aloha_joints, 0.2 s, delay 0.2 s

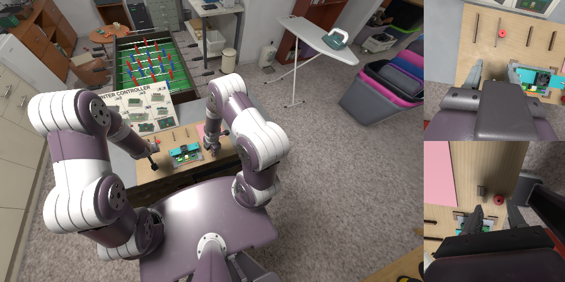R joints -8 20 49 102 0 10 -102, 356 -146 63, 1 0 -100, -94 -34 -1, 52. L joints -8 21 26 126 19 -23 -11, 431 164 144, 48 5 -87, 1 -100 -5, 51. Torso joints 829. Base. Camera 7 -21 808, 48 -17 -86, -33 -94 0
[-0.146, 0.365, 0.450, 2.206, 0.328, -0.395, -0.194, 0.54, -0.141, 0.346, 0.847, 1.772, -0.001, 0.169, -1.775, 0.55, 0.829, 0.000, 0.000, 0.000]

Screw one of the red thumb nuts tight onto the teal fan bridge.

[0.138, 0.367, 0.472, 2.164, 0.033, -0.372, -0.163, 0.54, -0.140, 0.354, 0.854, 1.768, 0.021, 0.155, -1.796, 0.55, 0.829, 0.000, 0.000, 0.000]
